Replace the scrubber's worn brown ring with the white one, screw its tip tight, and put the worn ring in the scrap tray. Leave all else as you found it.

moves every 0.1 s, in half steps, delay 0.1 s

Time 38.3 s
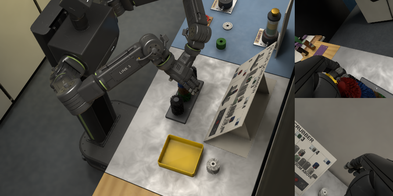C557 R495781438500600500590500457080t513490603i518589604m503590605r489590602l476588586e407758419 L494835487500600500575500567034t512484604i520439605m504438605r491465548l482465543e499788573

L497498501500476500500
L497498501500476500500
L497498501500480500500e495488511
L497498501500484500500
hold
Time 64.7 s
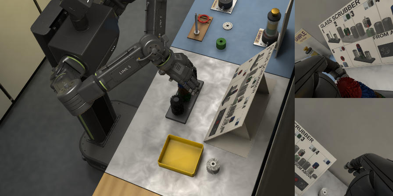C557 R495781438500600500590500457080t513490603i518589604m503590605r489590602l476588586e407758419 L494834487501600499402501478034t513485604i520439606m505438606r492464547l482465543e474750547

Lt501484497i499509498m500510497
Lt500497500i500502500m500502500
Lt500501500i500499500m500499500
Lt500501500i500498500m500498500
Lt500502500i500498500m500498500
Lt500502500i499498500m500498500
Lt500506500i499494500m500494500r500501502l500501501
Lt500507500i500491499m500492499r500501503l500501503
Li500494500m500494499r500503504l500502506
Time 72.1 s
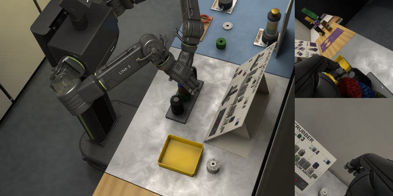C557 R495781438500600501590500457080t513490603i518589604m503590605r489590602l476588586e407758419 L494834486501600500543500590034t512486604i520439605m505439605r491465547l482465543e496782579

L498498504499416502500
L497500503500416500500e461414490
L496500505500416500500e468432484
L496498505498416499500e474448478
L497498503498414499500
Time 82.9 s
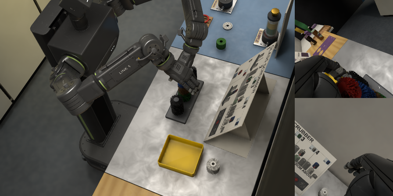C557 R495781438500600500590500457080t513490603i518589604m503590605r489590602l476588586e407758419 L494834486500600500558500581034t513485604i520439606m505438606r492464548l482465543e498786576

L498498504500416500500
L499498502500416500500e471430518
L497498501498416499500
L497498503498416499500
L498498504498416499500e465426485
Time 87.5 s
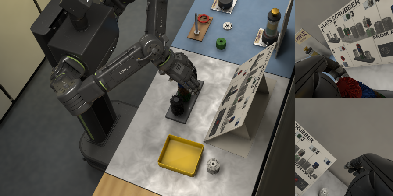C557 R495781438500600500590500457080t513490603i518589604m503590605r489590602l476588586e407758419 L494834487501600500402501478037t514486605i521437606m505437606r491464547l482465543e475751547

Lt500502500i500498500m500498500
L499500502t500505500i500496500m500496500r500500501l500500501
Lt500507500i499492500m500493500r500502503
Lt499505500i499494500m500494499r501503504l500502504
Lt499502500m500497499r500501504l500501503
Lr500500503l501502503
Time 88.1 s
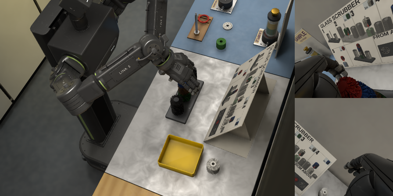C557 R495781438500600500590500457080t513490603i518589604m503590605r489590602l476588586e407758419 L494834487501600500402501478052t513493605i520429606m505429606r492466550l482466545e475751547

L497498501r500500502l501501503
L496498500500502500500r500500502
L496498500500512500500
L497498501500526500500r500500502l500500501
L499498502500546500500
L500498504500566500500l500500501
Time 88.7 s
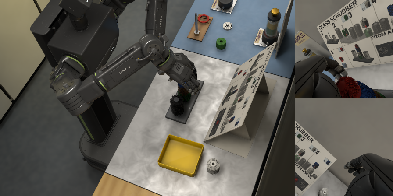C557 R495781438500600501590500457080t513490603i518589604m503590605r489590602l476588586e407758419 L494834487501600500401501484052t513493605i520429606m505429605r492466554l482468549e475751548

L500498504500588500500r500500501e525508576
L498498504500606500500
L497498503500618500500e533526603
L497500503498624499500e542548611
L497500503498626499500e547566609
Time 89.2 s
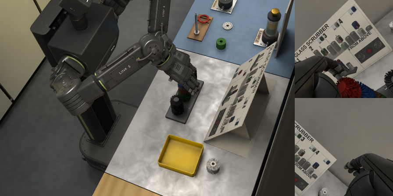C557 R495781438500600501590500457080t513490603i518589604m503590605r489590602l476588586e407758419 L494834487500600501409500542052t513493605i520428606m505429605r492466555l482468550e481753562

L498500504497626501500
L501498503497626501500
L501498503497626501500
L502496501496626500500
L502498501497626501500
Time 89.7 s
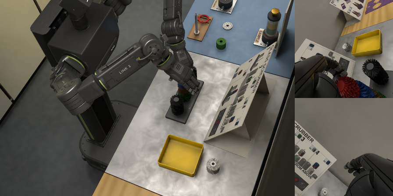C557 R495781439500600500590500457080t513490603i518589604m503590605r489590602l476588586e407758419 L494834487500600502473498596052t513493605i520428606m505429605r492466555l482468550e489766580

L500498500497626503500
L497498501497626503500e537588459
L496498500497616503500
L494498500498602504500e518538436
L494498500498582504500
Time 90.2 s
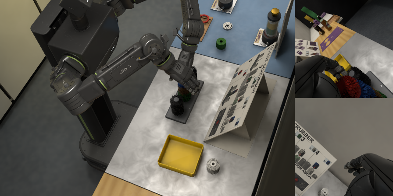C557 R496781439500600500590500457080t513490603i518589604m503590605r489590602l476588586e407758419 L495834487501600501555499584052t513493605i520428606m505429605r492466555l482468550e498785578

L496498500499562502500
L496498500499540502500
hold
L497498501
hold
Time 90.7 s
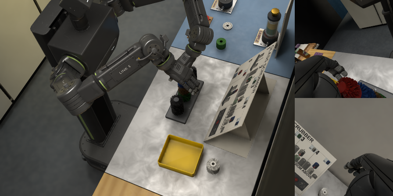C557 R495781438500600500590500457080t513490603i518589604m503590605r489590602l476588586e407758419 L494834487500600500584501554052t513493605i520428606m505429605r492466555l482468550e499789569

hold
Lt500498500i500501500m500502500
Lt500496500i500504500m500505500
Lt500496500
Lt500496500i500504500m500505500
Lt500496500i500505500m500505500
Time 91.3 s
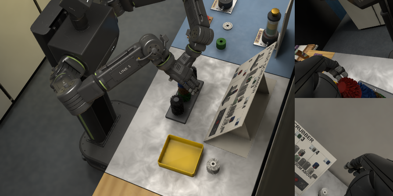C557 R495781438500600500590500457080t513490603i518589604m503590605r489590602l476588586e407758419 L494834487499600500585501553045t513489605i520432606m505433605r492466555l482468550e499789569

Lt500496500i500505500m500505500
Lt500496500i500505500m500505500
Lt500501500i500506500m501500500
Li500506500
Lt500496499i500503499m500503499
Lt501485497i499507498m499508498r500500498l500499499
Lt501483497i499508498m499509498l501500498
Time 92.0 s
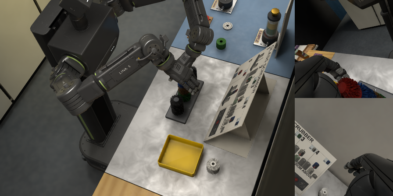C557 R495781438500600500590500457080t513490603i518589604m503590605r489590602l476588586e407758419 L494834486500600500585501553037t513487605i520439606m505438605r492466555l482468550e499789569

Lt501481497i499510498m500509498r500500497
Lt501481496m500510497l501500498
Lr500500498l501500498
Lr500500498
Lt500482496r500500498l500500498
hold
Lr500500498l500500498
L497498501500496500500
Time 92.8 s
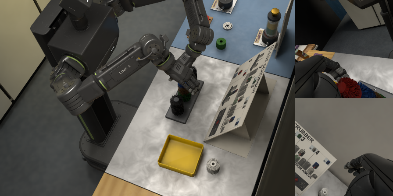C557 R495781438500600500590500457080t513490603i518589604m503590605r489590602l476588586e407758419 L494834487499600500585501553034t513486604i520439605m505438605r492466550l482467546e499789569

L497498501501486498500
L499498502501470498500r500499498l500499499e496488520
L499500502500454500500
L499500502500436500500t501480496i498511498
L499500502500420500500t502477494i498512497m500512496r500499499l500499499e485464552
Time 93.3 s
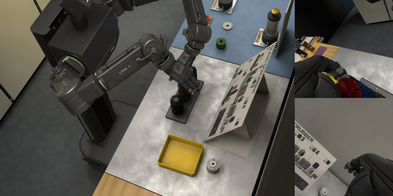C557 R495781438500600500590500457080t513490603i518589604m503590605r489590602l476588586e407758419 L494834487500600500574500567034t512486604i521440605m505438605r492465548l482466544e499788572

L499500502500406500500t502475493i498513496m500513495
L499500502498400499500t503474493i498514496
L499498502498396499500r499499499l500499500e465420531
L499498502498396499500m499514496
L498500504497396501500e457406495
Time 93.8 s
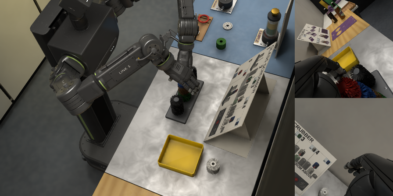C557 R495781438500600500590500457080t513490603i518589604m503590605r489590602l476588586e407758419 L494834487501600501519499598034t512485604i520440605m506438605r492464547l482465543e495778581

L498500504497396501500e467428486
L498500504498396499500
L498498504498396499500
L498498504499396497500
L498498504499394497500
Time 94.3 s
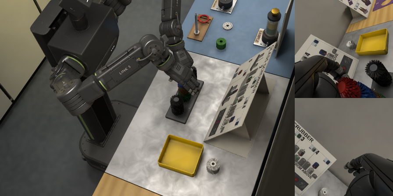C557 R495781438500600501590500457080t513490603i518589604m503590605r489590602l476588586e407758419 L494834487499600500450499587034t512485604i520439605m505438605r491464547l482465543e488763578

L498500504499394497500
L497500503499394497500e477468410
L496500505501394498500e470466402
L496500505501394498500e461466397
L496498505501400498500
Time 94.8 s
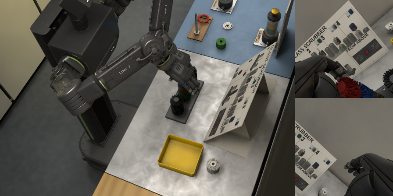C557 R495781438500600500590500457080t513490603i518589604m503590605r489590602l476588586e407758419 L494834487500600499405500532034t513485604i520439605m505438605r491464547l482465543e483756563

L494498504501410498500e467484414
L494498504503424499500e465484424
L496500505503440499500e464484437
L496498505501458498500
L494496504500476500500
